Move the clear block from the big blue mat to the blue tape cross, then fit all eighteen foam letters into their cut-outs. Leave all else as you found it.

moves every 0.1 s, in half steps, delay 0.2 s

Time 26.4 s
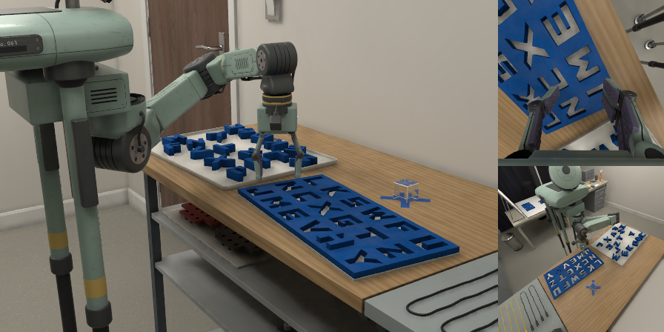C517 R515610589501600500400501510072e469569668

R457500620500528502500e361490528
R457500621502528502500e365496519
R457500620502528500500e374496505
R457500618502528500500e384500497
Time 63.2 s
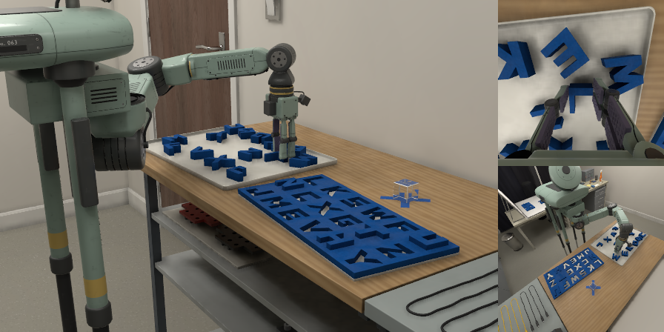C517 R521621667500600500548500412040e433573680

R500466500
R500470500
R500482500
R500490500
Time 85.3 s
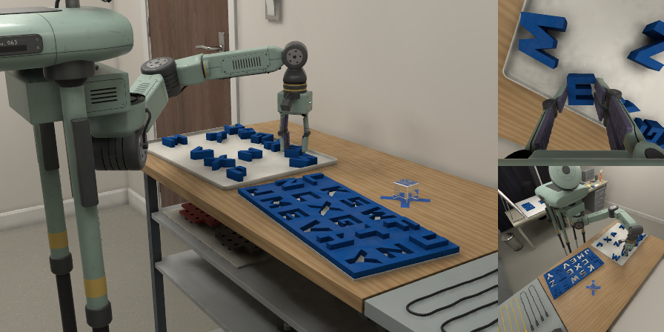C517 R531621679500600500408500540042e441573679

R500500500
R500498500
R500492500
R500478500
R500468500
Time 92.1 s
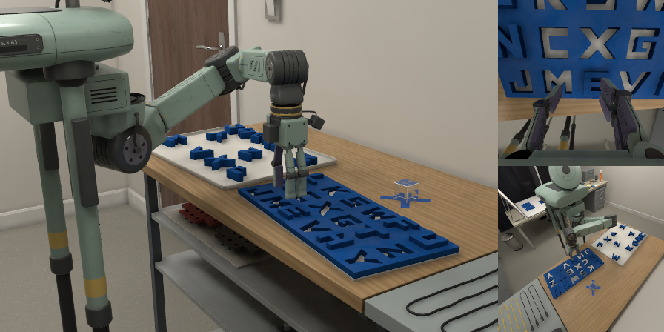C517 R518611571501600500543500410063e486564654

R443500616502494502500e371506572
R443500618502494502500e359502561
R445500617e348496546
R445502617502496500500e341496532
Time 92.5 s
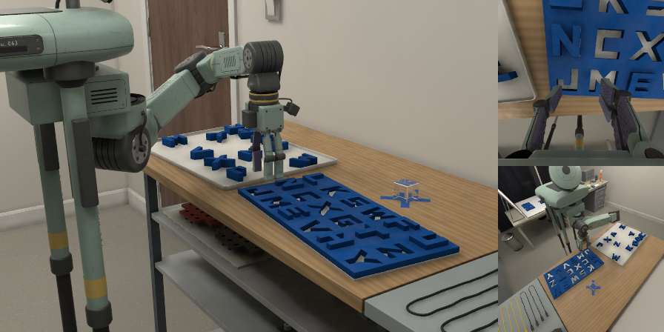C517 R507610594500600499547499412063e462569671

R446500615502494500500e345498517
R444500613500494502500e349496499
R443500616500494502500e353500488
R446500615502494500500e366494474
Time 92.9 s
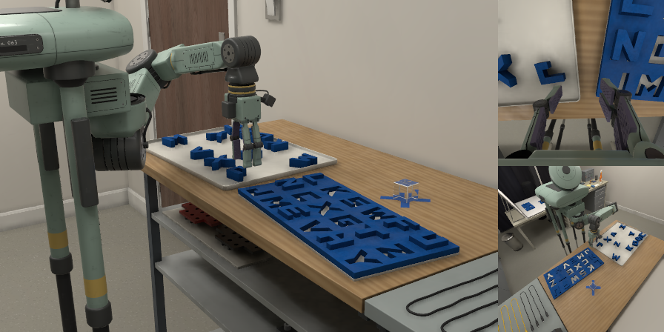C517 R496610616501600500549499413063e430569679

R446502615e379488463
R445500617502496502500e396490460
R448500615502494502500e411490460
R445500617502494500500e423494460
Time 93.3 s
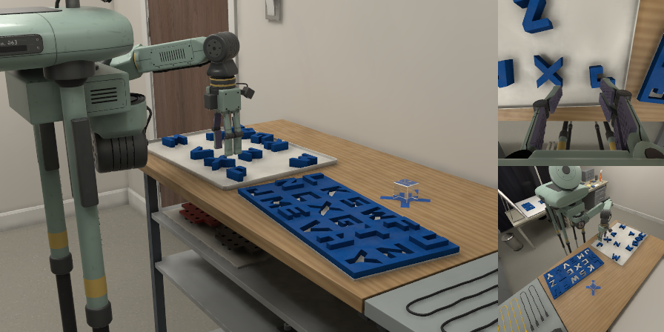C517 R484610641501600499553499415063e400569674

R445500617502494500500e439506470
R448500615502494500500e453502473
R445502619502494500500e463488471
R446500615502496500500e474494480
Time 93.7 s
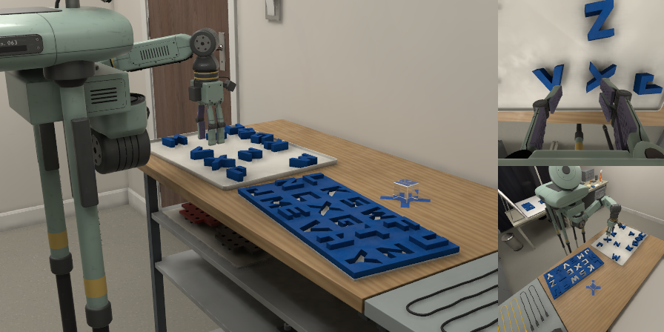C517 R471610668500600499556499417063e383569666

R445500617502494500500
R447502617502494500500
R449504611
R455506599504496501500
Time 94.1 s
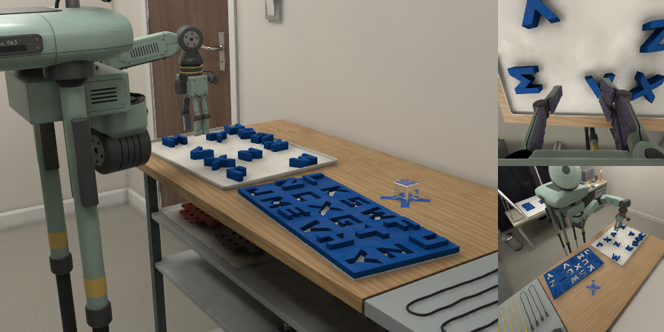C517 R461610690501600499559499419063e377569662

R465510576
R479514549502498502500
R490514528502498502500
R497508514
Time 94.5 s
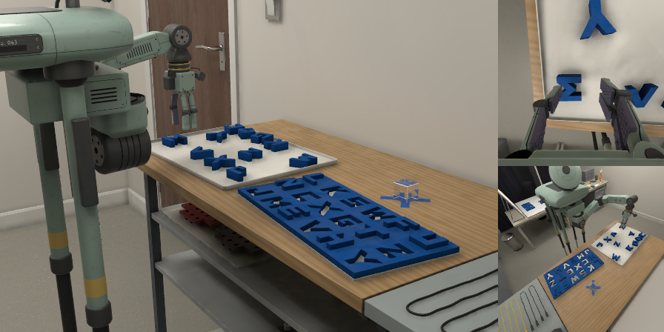C517 R450611714501600499562499422063e377571664

hold
hold
hold
R502522500
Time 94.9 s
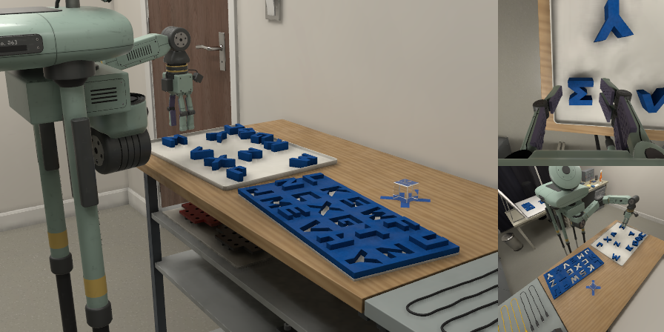C517 R448613717500600500563500422063e378572664

R502542500
R502542502500500498500
R502528500
R500514500
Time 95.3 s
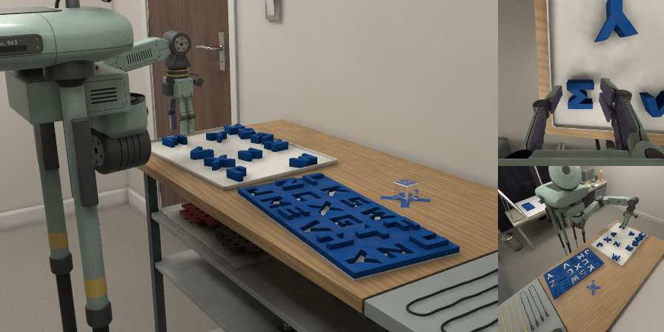C517 R448617717499600500563500422063e378574665

R500504500
hold
R500500500500500500476
hold
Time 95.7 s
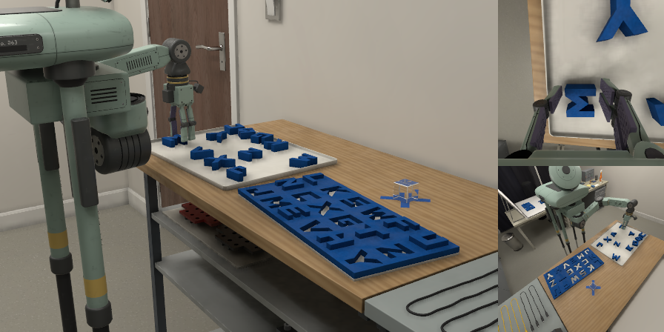C517 R448621718500600500563500422063e377576665

hold
hold
hold
hold
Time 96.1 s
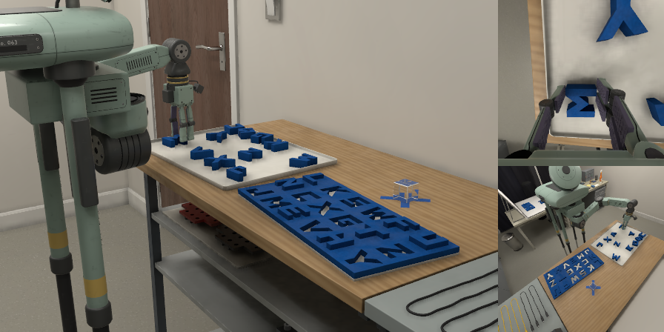C517 R448621718500600500563500422051e377576665

hold
hold
hold
R500498500
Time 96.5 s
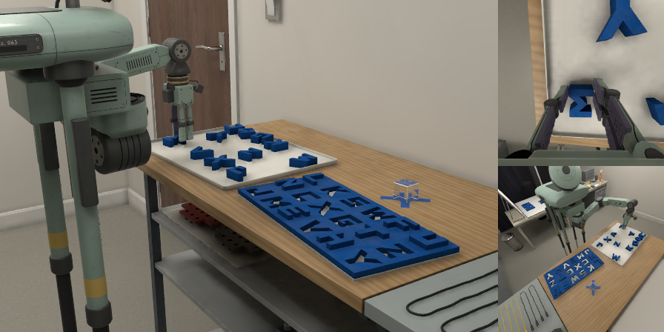C517 R448621718500600500563500422041e377576665

R500492500
R500478500
R500468500
R500468500
R500474500
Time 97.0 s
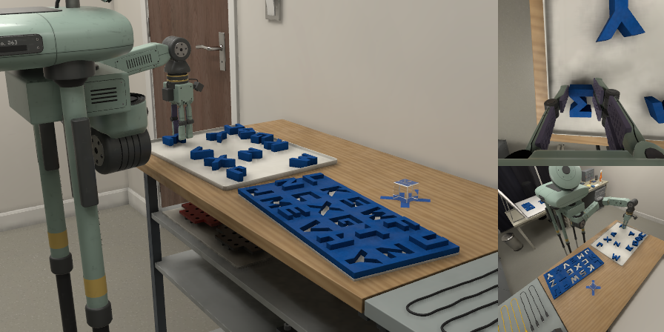C517 R448620718500600500563500422040e377575665

R502484500
hold
R500500500
hold
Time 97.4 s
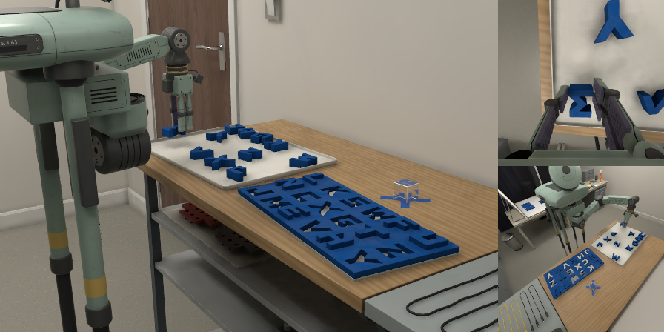C517 R448613718500600500563500422040e378572664

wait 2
R505492489500504500500
R512484476498510500500e500476492
R523482452498518500500e499462485
R534486430498526500500e495474487
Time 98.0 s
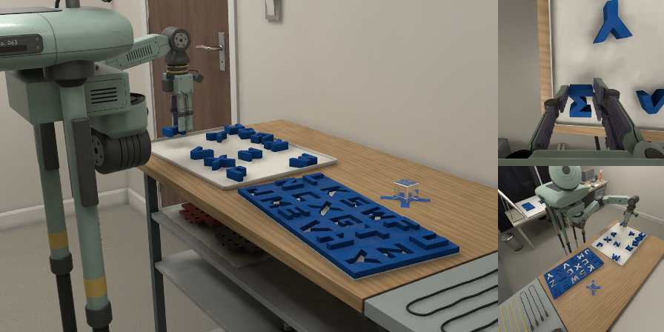C517 R448613717500600500563500422040e378572664

R543492407498534498500e493492492
R551496392497540497500
R555500383497542497500
R557500382497542497500
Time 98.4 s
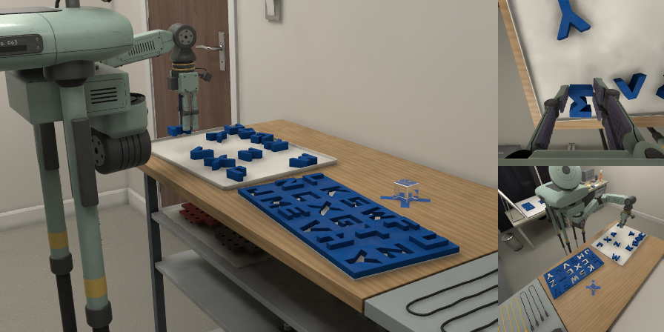C517 R454610706500600499550499413040e377567662

R556500385497540497500
R554500385497542497500
R554500385497542497500
R556500385497542497500
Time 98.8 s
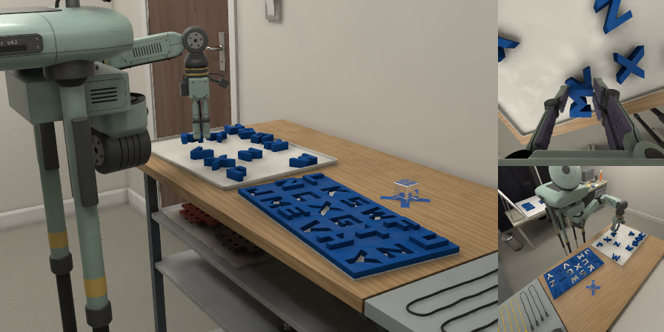C517 R467610678502600498517497402040e379566663

R556500385497542497500
R557500382497542497500e574500537
R557500384497542495500e586502536
R557500384497542495500
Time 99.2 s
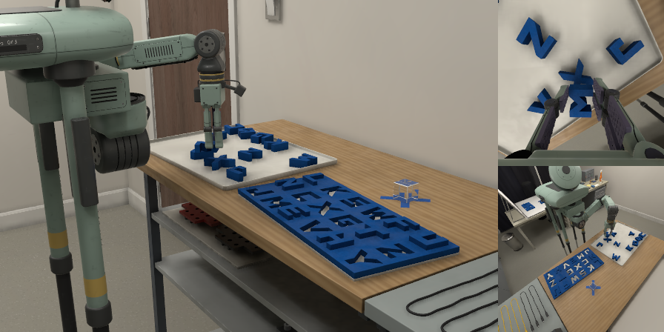C517 R477610656502600496490496401040e390565669

R557498384497542495500
R556498385497542495500
R557500384497542495500e626488512
R557500384497542495500e642502505
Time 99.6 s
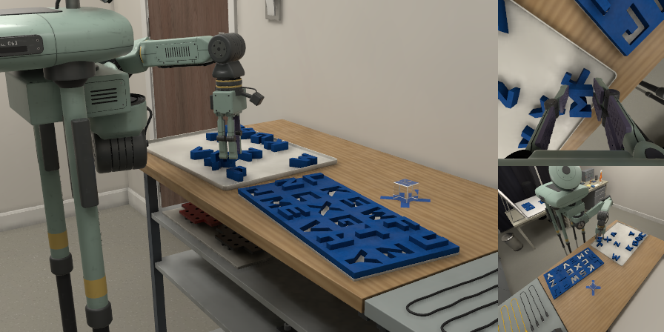C517 R491610628503600494457496410040e410562675

R556500385497540495500e654522497
R557500384497540495500e654516481
R557502384497542493500e642500462
R553504389497540493500e637518455
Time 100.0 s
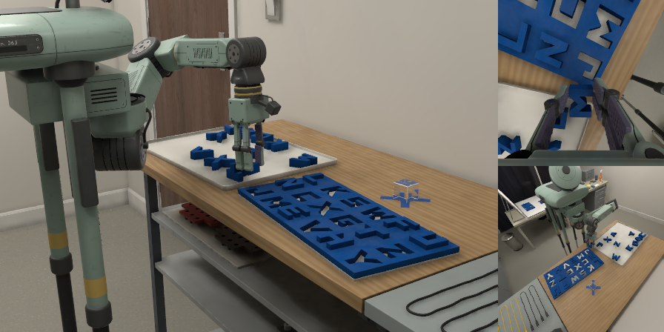C517 R501610607503600493434497425040e441561675

R546512404497536493500e621530455
R537520426497528495500e584522461
R521522460497516495500e539512480
R510522484e515516497
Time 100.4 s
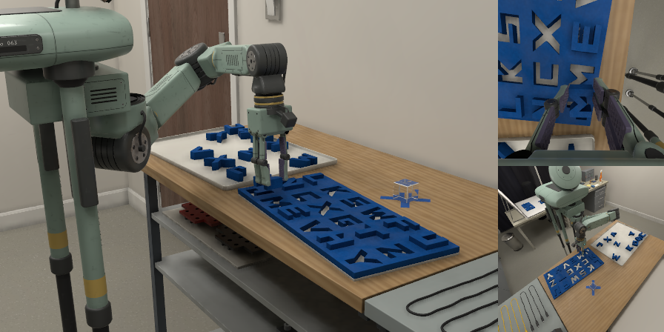C517 R513611580504599490413499451040e470564666

hold
R502504500
hold
R500502500498500500500
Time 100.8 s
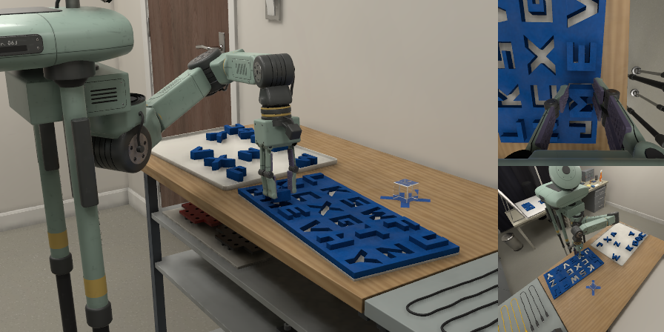C517 R516615575505599489410500457040e476567663

hold
R500500502
hold
R500502502
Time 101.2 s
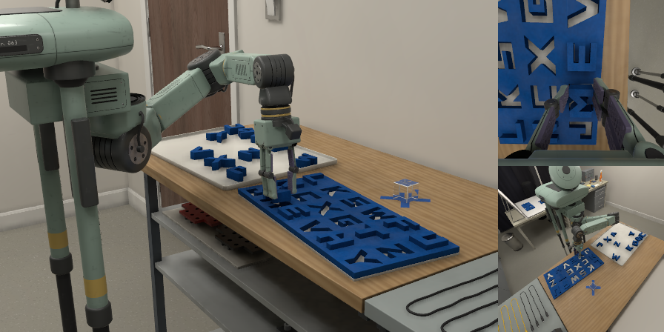C517 R516615575506599488410500457040e475567664

R500506502
R500506500
R498506500
R497504503
R496502507502500500500
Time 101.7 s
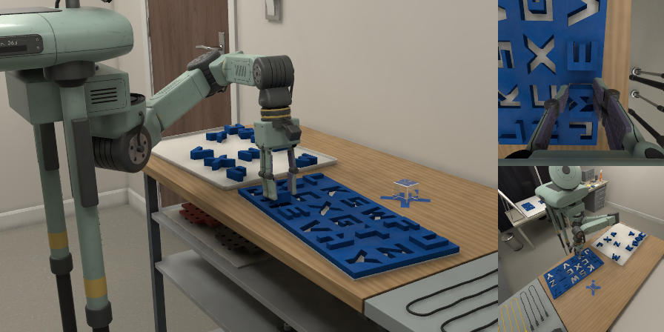C517 R516616575506599488410500457040e475568664

R499504504507500504500
R500508500513500505500
R503510497517500508500
R503508497517500508500
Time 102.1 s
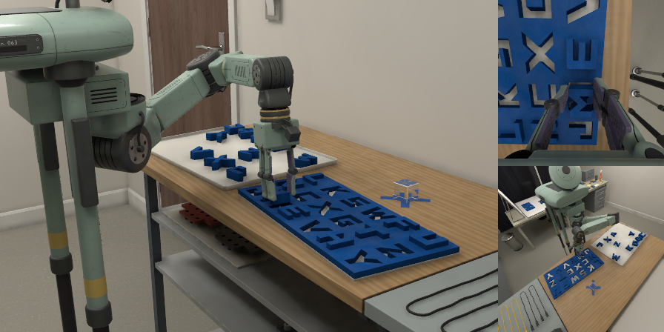C517 R516617576505599490410500457040e475567664

R503510497
R500510498504500501500
R500510498
R500510498500500500519
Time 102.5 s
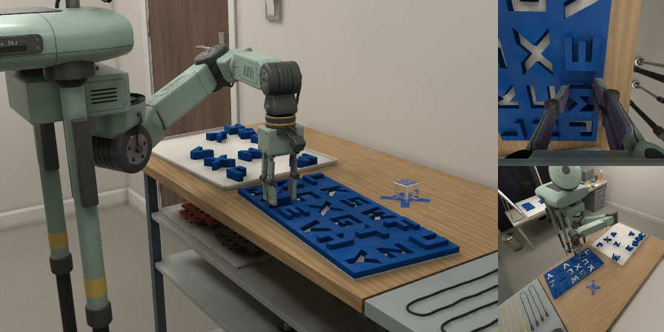C517 R516619575500600500410500457040e481563658

R500508500
hold
hold
hold
